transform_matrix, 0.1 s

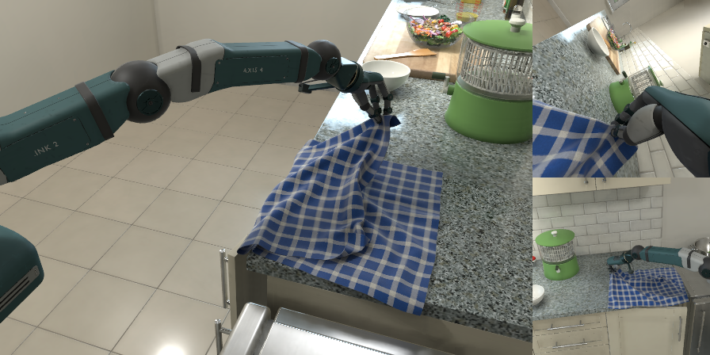R 718 -552 1036, 11 -43 -90, 91 -32 27, 0, tips 14 40 124, 21 51 126, 2 49 125. Camera -310 -640 1523, 79 27 -55, 33 -94 1
matrix: 0.403 0.908 0.114 0.718 0.845 -0.321 -0.426 -0.552 -0.351 0.268 -0.897 1.036; gripper: 0.000; thumb: 0.014 0.040 0.124; index: 0.021 0.051 0.126; middle: 0.002 0.049 0.125

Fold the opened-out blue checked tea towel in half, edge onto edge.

matrix: 0.410 0.901 0.143 0.724 0.840 -0.311 -0.445 -0.552 -0.356 0.303 -0.884 1.046; thumb: 0.021 0.078 0.101; index: 0.018 0.023 0.110; middle: 0.005 0.037 0.117
